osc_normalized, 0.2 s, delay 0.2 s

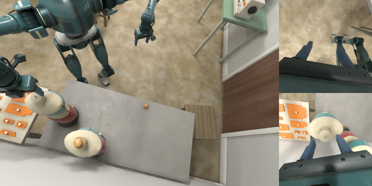R 461 -335 1220, 0 1 -100, 46 89 1, 62. L 315 333 1006, -1 0 -100, -16 -99 0, 75. Base. Camera 818 -148 1835, -22 30 -93, 53 84 15

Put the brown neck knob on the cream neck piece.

[-0.163, 0.042, -0.111, 0.007, 0.000, -0.163, -0.13, 0.198, 0.145, -0.215, -0.001, -0.002, 0.200, -0.02, 0.000, 0.000, 0.000]
